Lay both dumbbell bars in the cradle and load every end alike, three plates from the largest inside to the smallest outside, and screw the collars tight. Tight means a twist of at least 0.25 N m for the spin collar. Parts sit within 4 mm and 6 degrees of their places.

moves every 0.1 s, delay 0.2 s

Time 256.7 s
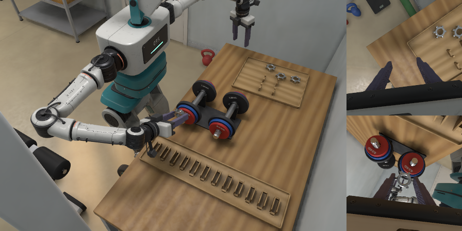C549 R502708430559539570420535548055e389671393 L593714564517598507555496417075e541667620

R500511500493500489500 L538507467503511493500
R499512500493500490500 L539506467503511493500
R499512500494500490500 L538506466503511494500
R500512500494500489500 L537505465503511493500
R499511500494500489500 L536505466503511493500
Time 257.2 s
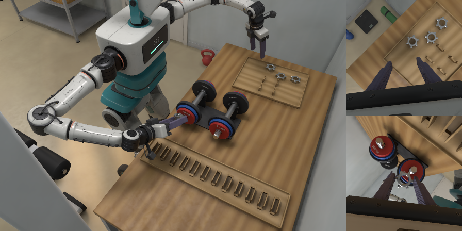C549 R502714430567535565429557543055e385671395 L613718545529595508536497407075e554666602

R499511500494500490500 L535507468503511493500
R499512500494500490500 L534508472502510494500
R499511500494500489500e496511503 L527509479502508495500
R500510500493500489500e494517505 L520510487501505496500
R499511501493500489500 L514512493500503497500
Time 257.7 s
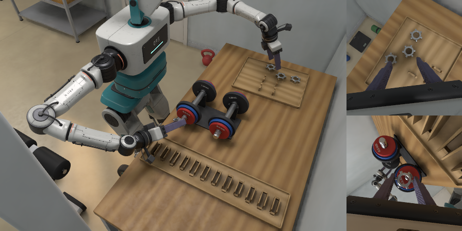C549 R502721430574528561443574535055e383673396 L631722528540592507518500402075e561667585

R499511501495500490500e495513504 L511514497e502503493
R499507500496500492500e496508504 L509513498
R499506500497500495500 L508515499
R500504500499500497500 L507516501
L507514501
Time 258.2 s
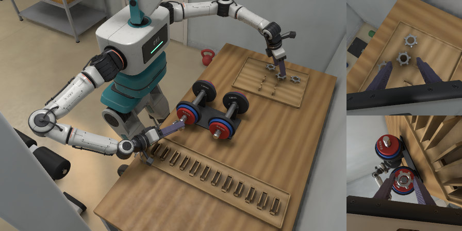C549 R501726431578522559456585527055e380682399 L637730526542591506515500401075e562671580

L506513501
L505513501
L503508501
hold
hold
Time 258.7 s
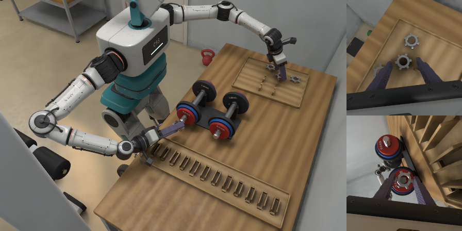C549 R502726430578522559456586527055e380682399 L640737526542591506515499401075e562674579

hold
R501499501 L501503500
R501499502 L502506501
R502499503 L503507501
R502499503 L503507500e499497496
